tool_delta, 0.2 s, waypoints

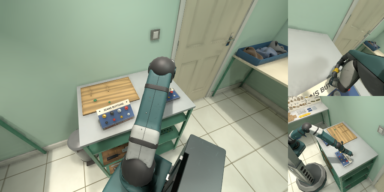R 164 690 782, -18 98 11, 55 0 84, 4, tips 18 33 106, 18 59 108, 7 45 63. Base. Head -60 46. Camera 748, 0 72 70, 100 0 0

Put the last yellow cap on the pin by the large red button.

R467524498499500506496t500503498i501495497m500500501 B500500500
